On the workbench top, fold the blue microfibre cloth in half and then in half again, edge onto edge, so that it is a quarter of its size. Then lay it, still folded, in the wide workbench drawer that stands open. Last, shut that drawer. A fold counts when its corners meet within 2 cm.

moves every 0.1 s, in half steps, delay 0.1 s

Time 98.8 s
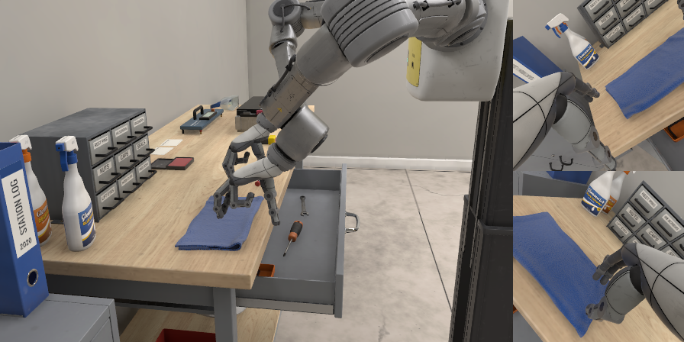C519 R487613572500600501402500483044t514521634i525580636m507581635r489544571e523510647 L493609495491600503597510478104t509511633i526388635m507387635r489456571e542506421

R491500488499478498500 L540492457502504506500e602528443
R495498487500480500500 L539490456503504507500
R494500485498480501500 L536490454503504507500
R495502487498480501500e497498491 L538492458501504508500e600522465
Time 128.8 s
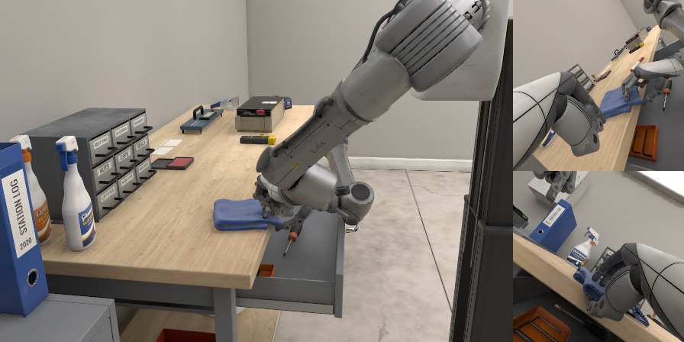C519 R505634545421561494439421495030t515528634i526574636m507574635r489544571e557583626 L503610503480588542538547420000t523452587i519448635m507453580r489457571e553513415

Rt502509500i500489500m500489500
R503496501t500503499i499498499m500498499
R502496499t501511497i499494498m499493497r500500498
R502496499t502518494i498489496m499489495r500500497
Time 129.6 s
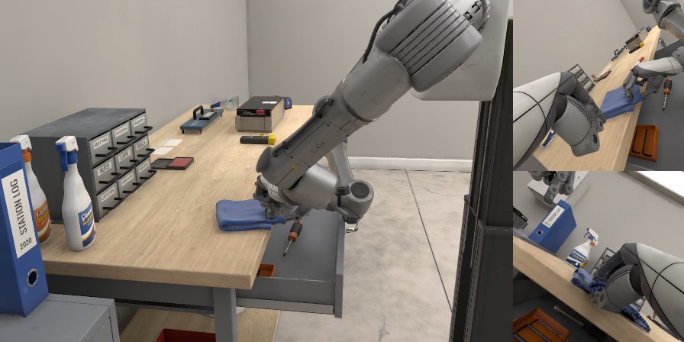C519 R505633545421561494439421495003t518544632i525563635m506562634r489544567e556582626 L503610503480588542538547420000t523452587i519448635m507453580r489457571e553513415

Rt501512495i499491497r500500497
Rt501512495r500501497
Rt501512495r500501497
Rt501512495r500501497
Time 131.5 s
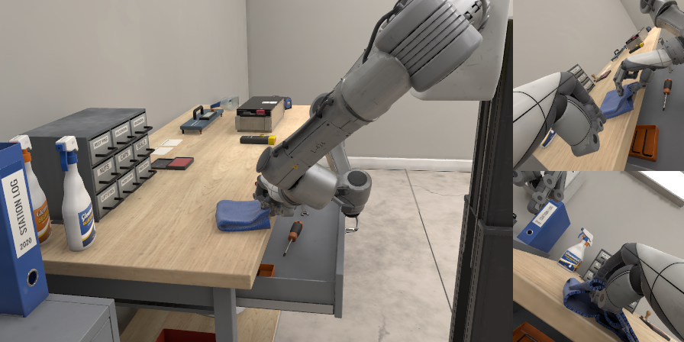C519 R502624543422562500438422500002t518544632i526562635m507561635r489546560e554580624 L503610503480588542538547420000t523452587i519448635m507453580r489457571e553513415

Rt500511496i498492498
Rt500510496
Rt500509497
Rt500508497i499493498m500494498
R500496500t500507498i499494498m500496498
R497488497499502498500t500506498i499495498
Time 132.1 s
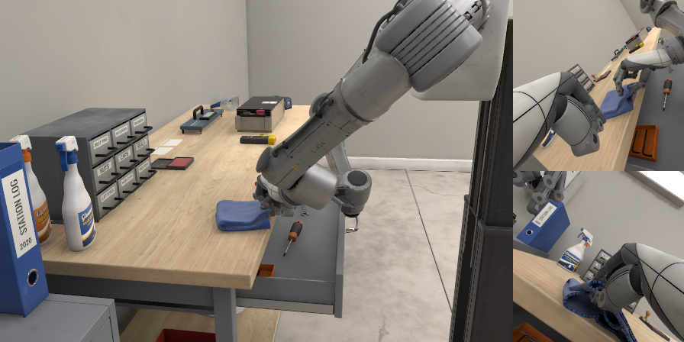C519 R502624543422562500438422500002t517543633i525562635m506560635r489546560e554580624 L503610503480588542538547420000t523452587i519448635m507453580r489457571e553513415

R492478496499502496500t500505499i499496499m500497499
R490472495500504494500t500504499
R490472495500504494500t500503499r500500501
R492474495500504494500t500503499i500497499m500498499
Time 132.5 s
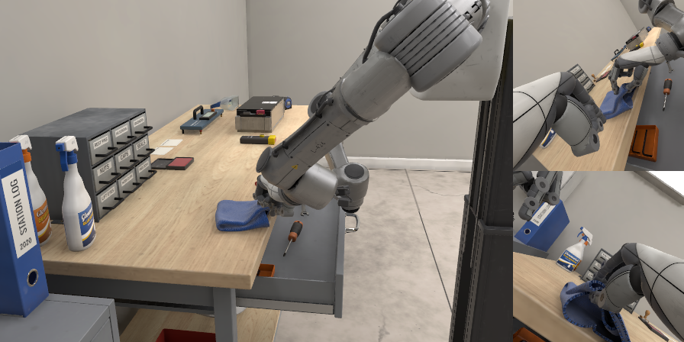C519 R499619542424565501435424501003t517542633i525561636m506560635r489546560e552579624 L503610503480588542538547420000t523452587i519448635m507453580r489457571e553513415

R495480498500502496500t500501500r500499503
Rt500501500i500498499r500499503
Rt500501500m500499499r500499504
Rt500501500i500499500r500499504
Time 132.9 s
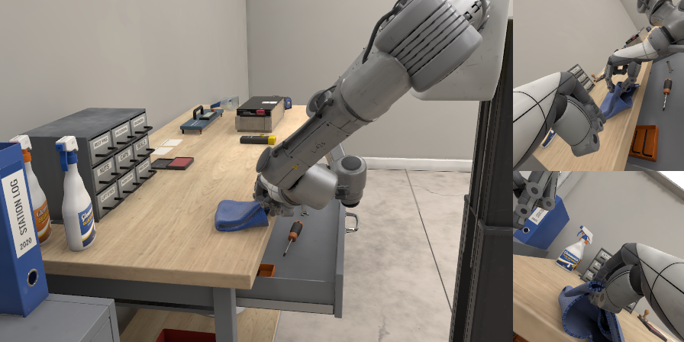C519 R499617541426567502433426502004t517540634i526561635m507560635r489545564e551578624 L503610503480588542538547420000t523452587i519448635m507453580r489457571e553513415

Rt500501500
R504504500t499500500m500500501r500499503
R509514501499500503500
R516524503500500504500m500499500r500500502e509508490
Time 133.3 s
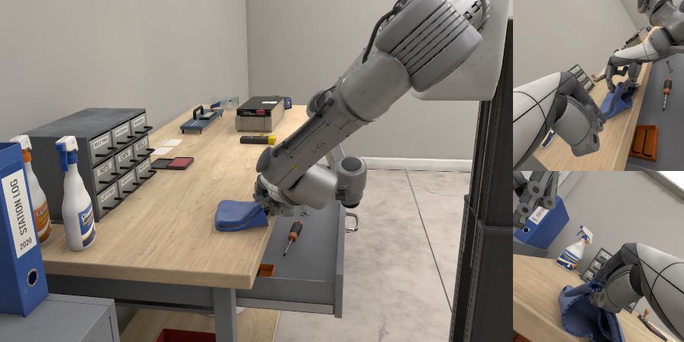C519 R499618541425566502434425502005t517540634i526561636m507561636r489544568e552579623 L503610503480588542538547420000t523452587i519448635m507453580r489457571e553513415

R523534504500500506500r500500502e514512486
R525540504500500506500e525522486
R525542504500500506500e539532490
R522540502500500504500e540532492
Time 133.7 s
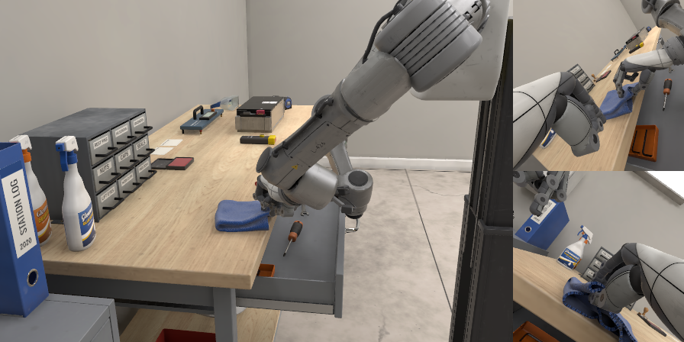C519 R503627542422563502437422502005t517539634i526561636m507560635r489544570e557583621 L503611503480588542538547420000t523452587i519448635m507453580r489457571e553513415

R518532502
R514522503501500502500
hold
hold
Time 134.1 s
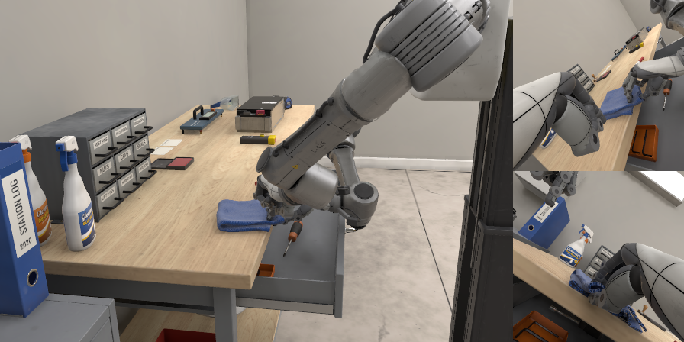C519 R506632542421561503439421502005t517539634i526561636m507560635r489544570e562587620 L503610503480588542538547420000t523452587i519448635m507453580r489457571e553513415

R501500502
hold
Rr500500501
hold
R503494501
R500486500500502500500
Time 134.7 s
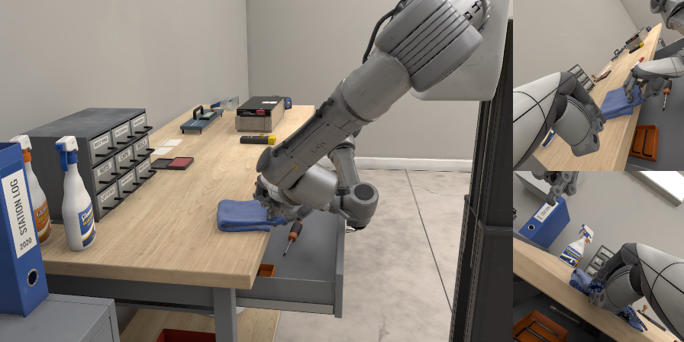C519 R506631542421562503438421502005t517539634i526561636m507560635r489544570e562586620 L503610503480588542538547420000t523452587i519448635m507453580r489457571e553513415

R495478498500506500500
R488474492498510501500
R484476487498512501500
R484484487500512500500
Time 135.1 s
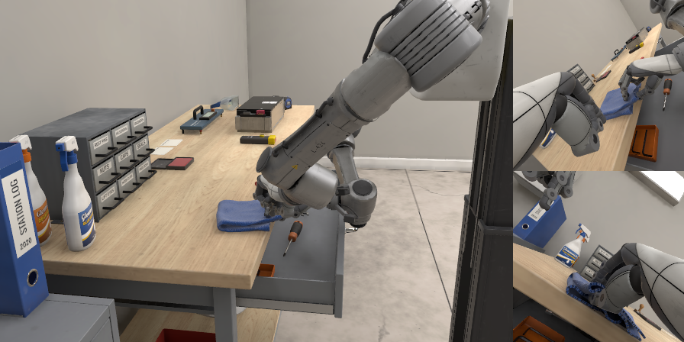C519 R503627540422562507439421506005t517539634i526561636m507560635r489544571e561586617 L503610503480588542538547420000t523452587i519448635m507453580r489457571e553513415

R488490492500510500500
R495494498
hold
hold
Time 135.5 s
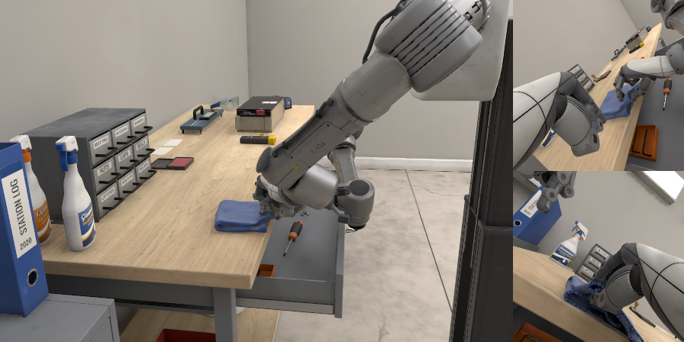C519 R501626539422562510439421509005t517539634i526560636m507560635r489544571e562586614 L503610503480588542538547420000t523452587i519448635m507453580r489457571e553513415

hold
Ri499500500m501500500
Rt500498500i500502500m500503500
Rt499496500i500505500m500506500
Rt499495500i500506500m500506500r500500501
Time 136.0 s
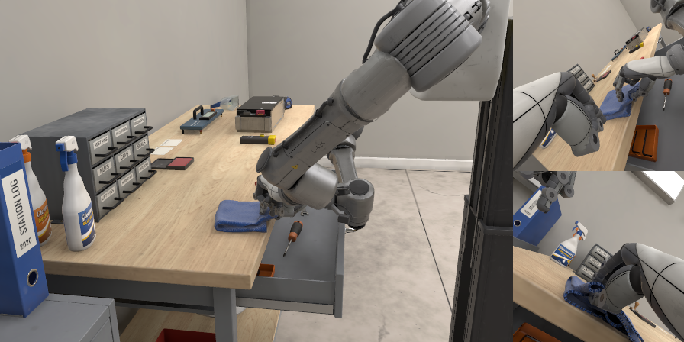C519 R501626539422562510439421509009t516538634i526562635m507563635r489544571e561586614 L503610503480588542538547420000t523452587i519448635m507453580r489457571e553513415

R503498501
Rm500502500
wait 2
R503496501
hold
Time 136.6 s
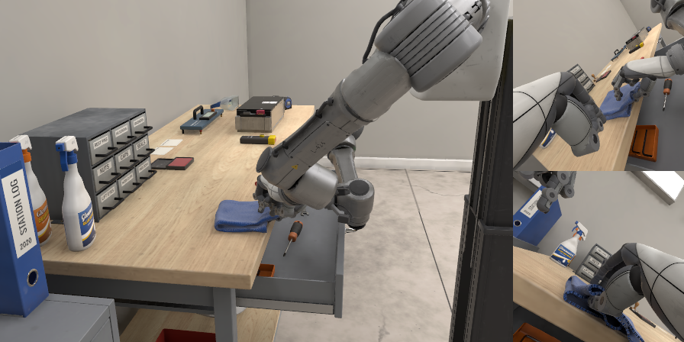C519 R501626539422562510439421509017t516534634i525567636m507567635r489544571e561586614 L503610503480588542538547420000t523452587i519448635m507453580r489457571e553513415

R504496500
R507496502
R507494502
hold
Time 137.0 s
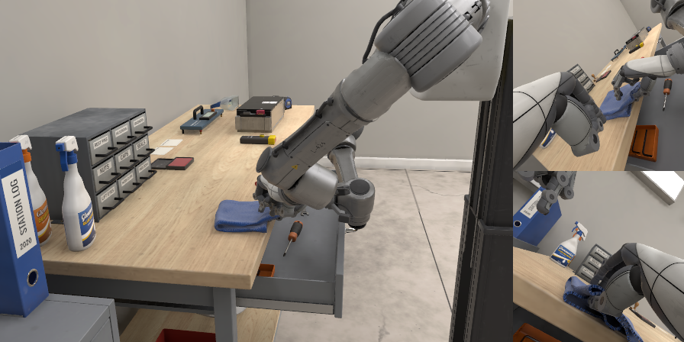C519 R502625539422562510439421509017t516534634i525567636m507567635r489544571e562586614 L503610503480588542538547420000t523452587i519448635m507453580r489457571e553513415

R504496500
hold
hold
hold
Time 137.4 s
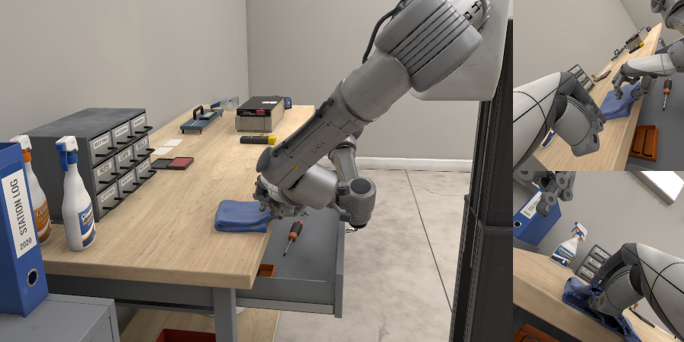C519 R502625539422562510439421509016t516534634i525567636m507567635r489544571e562586614 L503610503480588542538547420000t523452587i519448635m507453580r489457571e553513415

R501496502t501504500i500496500m500497500
R501494502t501505500i500494500m500495500
R503492501t501505500e509506501
R503492501t501505500i500494500m500495500e515510501
R503494503t501504500i500494500m500495500
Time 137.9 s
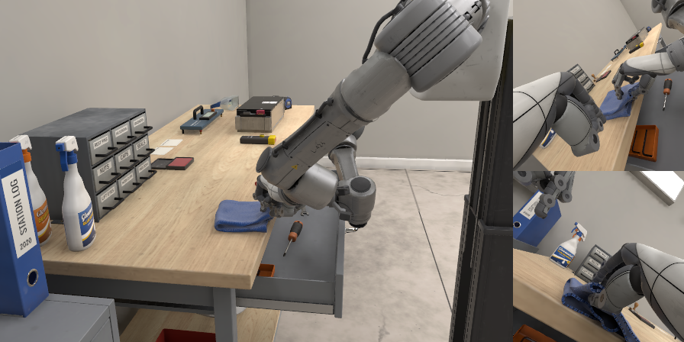C519 R502624539422562510439421509006t517539634i525561636m507562635r489544571e563587615 L503610503480588542538547420000t523452587i519448635m507453580r489457571e553513415

Rt501504500i500494500m500495500
Rt501506500i500493499m500494500
Ri500492498m500494499
R503496501t501503499m500493499
